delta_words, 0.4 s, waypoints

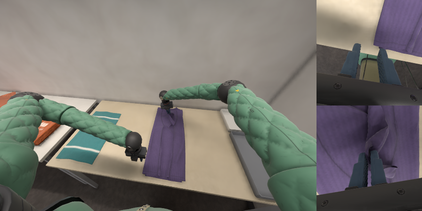R 105 734 734, 26 96 -3, 96 -26 -13, 7. L -123 681 275, 0 100 0, 99 0 -14, 29. Base. Camera 822, 0 66 75, 100 0 0

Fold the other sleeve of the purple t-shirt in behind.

R left 20 down 15 tipnear 1 tipright 5 open 1 L right 0 tipright 1 B500500500
